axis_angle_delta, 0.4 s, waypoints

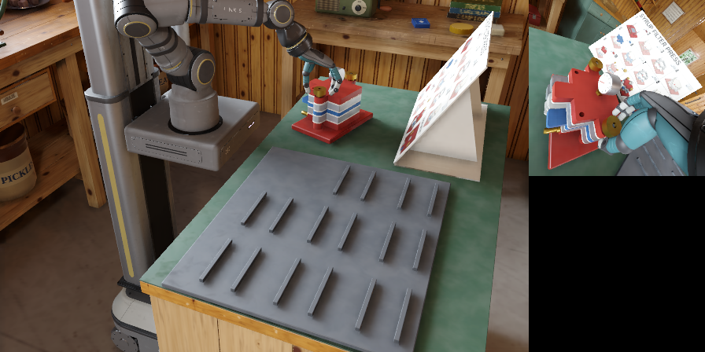R 393 51 124, 0 0 -100, 94 35 0, 44, tips 13 11 105, 18 67 105, 3 68 105. Base. Camera 728 -1112 657, -32 77 -55, 92 38 -1

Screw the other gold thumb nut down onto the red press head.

position: 0.0 0.0 0.0; rotation: 0.05 0.31 -0.95 0.1; gripper: 1.0; thumb: 0.1 2.3 -0.4; index: 0.0 -1.8 -0.3; middle: 0.0 -1.1 -0.1
base: 0.0 0.0 0.0
